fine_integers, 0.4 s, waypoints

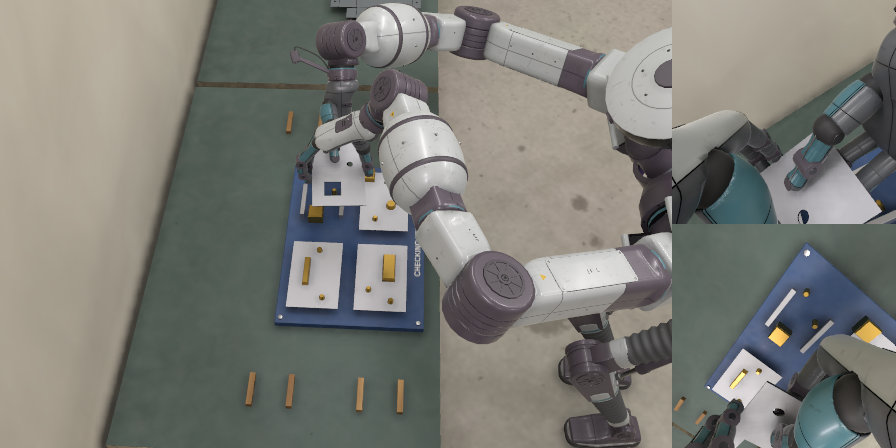R 782 -38 1062, -8 99 -13, 1 -13 -99, 0, tips 21 48 153, 30 65 155, 5 67 154. L 772 -3 1064, 2 4 -100, -100 -9 -2, 105, tips 21 5 154, 30 -121 154, 6 -121 155. Base. Camera 652 1089 2342, 7 -60 -80, -100 -7 -4
78183,-3794,106201,-17023,-666,670,0,2132,4785,15288,2950,6490,15473,524,6653,15448,77201,-329,106417,-22860,20907,284,10526,2105,483,15388,2990,-12069,15447,557,-12096,15499,0,0,0

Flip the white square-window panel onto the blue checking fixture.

78280,-4539,106303,-17016,-650,668,2,2185,4675,15274,2948,6580,15403,496,6631,15428,77176,-342,106416,-22850,20904,279,9062,2163,-623,15578,2982,-11082,15603,556,-11762,15525,-2,9,2
